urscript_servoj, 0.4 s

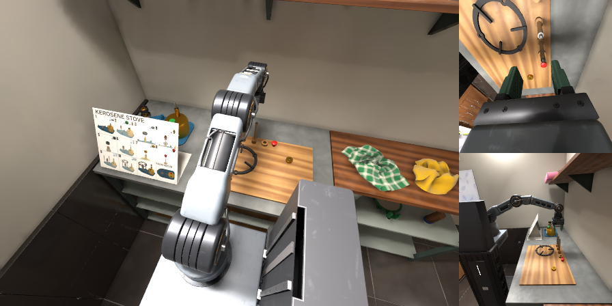R joints 92 60 49 0 71 -94, 43 -618 245, 0 0 -100, 5 -100 0, 52. Torso joints 595. Base. Head -75 52. Camera -41 94 836, 16 -59 -79, -97 -26 0
servoj([1.5987, 1.0407, 0.8556, 0.0003, 1.2448, -1.6444])
rq_move(113)
set_torso([0.595])
set_base([0.000, 0.000, 0.0000])
set_head([-1.3075, 0.9087])

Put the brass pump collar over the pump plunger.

servoj([1.7203, 1.0160, 0.9595, 0.0012, 1.1664, -1.9128])
set_head([-1.3062, 0.9089])
